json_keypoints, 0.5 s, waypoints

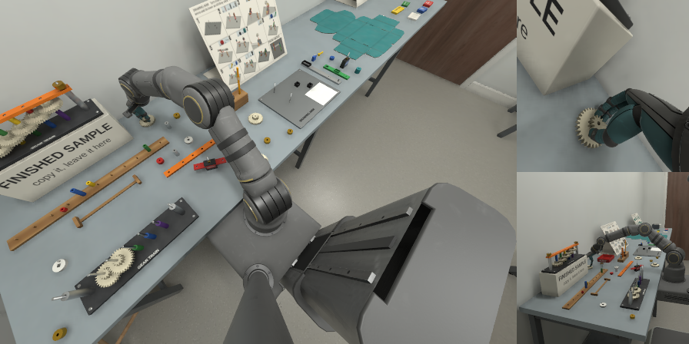R 665 65 23, 0 0 -100, 98 21 0, 19, tips 13 22 104, 20 54 106, 5 54 105. Base. Camera -17 114 551, 31 -32 -90, -72 -69 0
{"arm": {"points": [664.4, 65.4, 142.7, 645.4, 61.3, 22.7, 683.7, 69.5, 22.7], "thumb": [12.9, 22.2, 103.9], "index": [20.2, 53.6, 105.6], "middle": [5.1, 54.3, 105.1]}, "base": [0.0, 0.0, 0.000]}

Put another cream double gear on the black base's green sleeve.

{"arm": {"points": [620.2, 66.0, 228.7, 608.6, 63.5, 108.7, 632.3, 68.3, 108.7], "thumb": [13.8, 34.0, 100.9], "index": [19.2, 47.9, 103.9], "middle": [5.1, 48.3, 103.1]}, "base": [0.0, -0.3, 0.000]}
